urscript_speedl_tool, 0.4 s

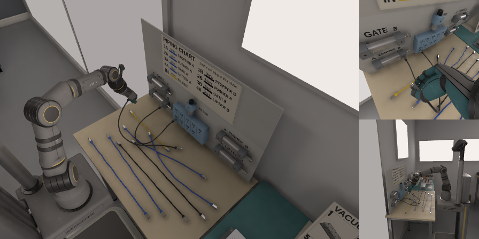R -241 844 879, -24 82 52, 81 46 -37, 9, tips 12 30 104, 18 51 104, 3 51 104. Base. Camera 1058, 0 75 66, 100 -1 0

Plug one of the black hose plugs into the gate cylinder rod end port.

speedl(in_tool([0.097, 0.096, -0.003, 0.09, 0.28, 0.54]), a=5)
rq_move(255)
set_thumb([0.000, 0.000, 0.000])
set_index([0.000, 0.000, 0.000])
set_middle([0.000, 0.000, 0.000])
set_base([0.000, 0.000, 0.000])
